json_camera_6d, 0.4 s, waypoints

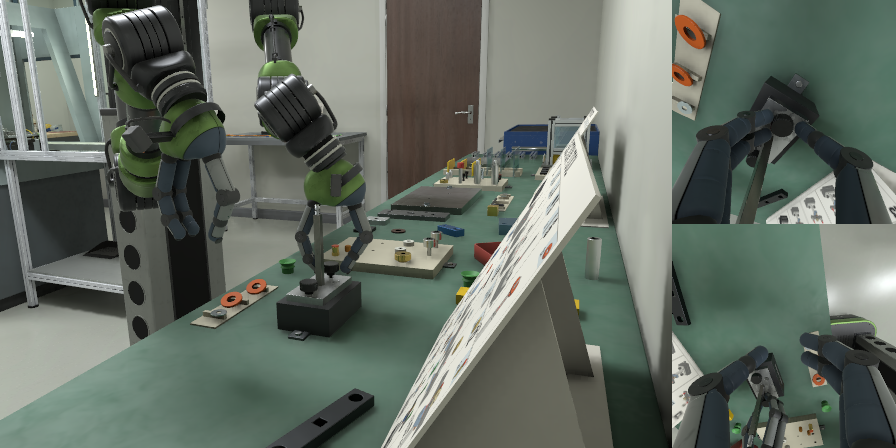R -168 4 673, 3 97 22, -83 -10 54, 35, tips 0 -26 145, 12 26 147, -12 26 147. L -6 58 813, -3 99 11, 100 3 5, 24, tips 0 21 145, 12 -20 147, -12 -21 146. Base. Camera 313, -3 -97 -23
{"right": {"position": [-0.168, 0.004, 0.673], "rotation": [-0.552, 0.202, -0.809, -0.833, -0.101, 0.544], "gripper": 0.035, "thumb": [0.000, -0.026, 0.145], "index": [0.012, 0.026, 0.147], "middle": [-0.012, 0.026, 0.147]}, "left": {"position": [-0.006, 0.058, 0.813], "rotation": [-0.050, -0.110, 0.993, 0.998, 0.027, 0.053], "gripper": 0.024, "thumb": [0.000, 0.021, 0.145], "index": [0.012, -0.020, 0.147], "middle": [-0.012, -0.021, 0.146]}, "base": [0.000, 0.000, 0.000]}

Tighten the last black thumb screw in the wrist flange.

{"right": {"position": [-0.168, 0.004, 0.673], "rotation": [-0.549, 0.203, -0.811, -0.836, -0.106, 0.539], "gripper": 0.035, "thumb": [0.000, -0.026, 0.145], "index": [0.012, 0.025, 0.147], "middle": [-0.012, 0.026, 0.147]}, "left": {"position": [-0.004, 0.056, 0.814], "rotation": [0.039, -0.117, 0.992, 0.999, 0.031, -0.036], "gripper": 0.004, "thumb": [0.000, 0.013, 0.144], "index": [0.012, -0.013, 0.145], "middle": [-0.012, -0.015, 0.145]}, "base": [0.000, 0.000, 0.000]}
